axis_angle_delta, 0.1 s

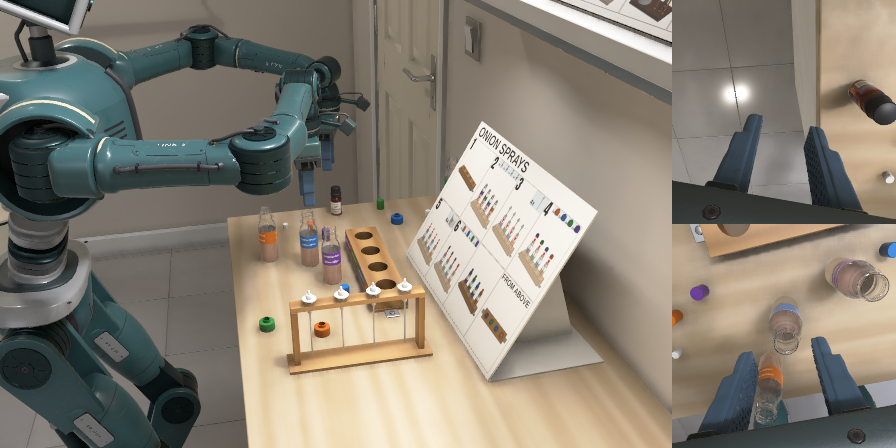R 451 -1 1000, 0 0 -100, 0 -100 0, 42. L 539 296 944, 0 0 -100, -30 -95 0, 34. Base. Camera 301 -1313 1575, 14 89 -44, 98 -17 -4

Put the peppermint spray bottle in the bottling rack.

right position: -0.1 0.1 -0.1; rotation: -0.75 0.59 0.31 0.1
left gripper: 3.3
base: 0.0 0.0 0.0
